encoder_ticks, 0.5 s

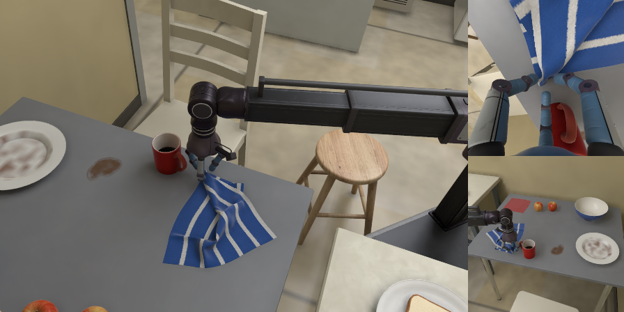R joints 26 212 212 0 -90 -25, 826 -383 33, 0 0 -100, 100 -1 0, 30, tips 0 -23 147, 20 12 147, -20 12 147. Torso joints 529. Camera 1090 312 897, -31 -60 -73, -91 41 5
2347,212,212,2046,1025,1758,30,0,-23,147,20,12,147,-20,12,147,529

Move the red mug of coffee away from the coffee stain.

2347,212,212,2046,1025,1758,30,0,-24,146,20,12,146,-20,12,146,583
